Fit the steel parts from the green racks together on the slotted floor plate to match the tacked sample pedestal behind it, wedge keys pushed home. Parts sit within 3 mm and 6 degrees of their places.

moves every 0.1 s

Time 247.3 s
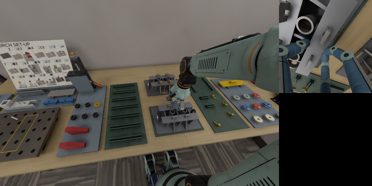C550 R552614327500600499487501599021t500456646i505502646m495502646e551507253

R500502500t500512498i486492491m514492491
Rt500499500i499500500m501500500
Rt500498500i502501500m498501500
Rt500496500i503501499m497501499
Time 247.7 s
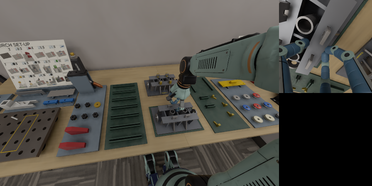C550 R552614327500600499487501599025t500454646i507504647m492504647e551507253

Rt500490500i513507499m487507499
Rt500477500i531518500m472516500
Rt500475500i534520500m469519501
Rt500477498i525515500
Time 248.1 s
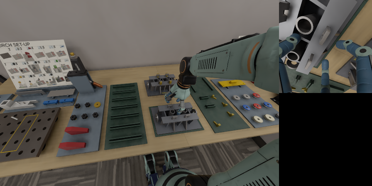C550 R552615327500600499487501599081t500432646i534520647m467519647e551507253

Rt500486498i512507499
Rt500491498
hold
Rt500494498
hold
Rt500494499
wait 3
